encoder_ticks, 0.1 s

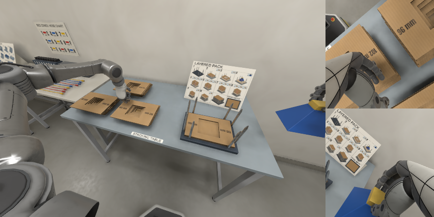R joints 58 107 -45 127 78 -59 52, 567 -451 310, 11 -1 -99, 99 -6 11, 32, tips 14 25 134, 25 74 135, 7 74 135, -11 46 60. L joints 73 77 -76 85 -88 67 21, 690 408 126, 80 -4 -60, 60 -3 80, 38, tips 14 -23 134, 26 -78 136, 7 -78 135, -11 -43 71. Torso joints 696. Base. Head 14 41. Camera 136 20 552, 73 19 -66, 25 -97 0
2704,3263,1531,3492,2934,1377,2639,32,14,25,134,25,74,135,7,74,135,-11,46,60,2875,2930,1187,3019,1042,2805,2292,38,14,-23,134,26,-78,136,7,-78,135,-11,-43,71,696,0,0,2048,2211,2518

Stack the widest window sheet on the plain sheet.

2708,3262,1534,3490,2939,1371,2636,18,17,54,125,24,60,132,6,60,130,-11,45,61,2869,2909,1187,2898,1075,2801,2183,38,14,-23,134,25,-78,135,7,-78,135,-11,-43,71,694,0,0,2048,2210,2518
